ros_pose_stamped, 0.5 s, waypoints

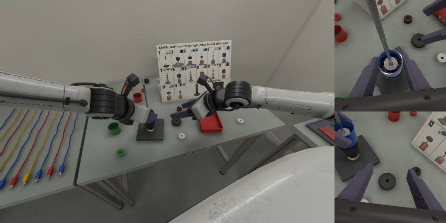R 479 -252 91, 64 30 -71, 42 -91 0, 72. L 503 -119 107, 41 -49 -77, -77 -64 0, 49. Base. Head -25 46. Camera 143 -34 495, 63 -30 -72, -43 -90 0
right_pose: {position: {x: 0.4795, y: -0.2522, z: 0.0914}, orientation: {x: -0.902, y: -0.199, z: -0.373, w: 0.083}}
right_gripper: {position: 0.0724}
left_pose: {position: {x: 0.5028, y: -0.1190, z: 0.1065}, orientation: {x: 0.852, y: -0.398, z: 0.309, w: 0.144}}
left_gripper: {position: 0.0488}
base: {forward: 0.0000, left: 0.0000, turn_left: 0.000}
head: {pan: -0.442, tilt: 0.799}

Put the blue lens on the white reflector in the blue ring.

left_pose: {position: {x: 0.5026, y: -0.1191, z: 0.1010}, orientation: {x: 0.852, y: -0.398, z: 0.309, w: 0.144}}
left_gripper: {position: 0.0463}
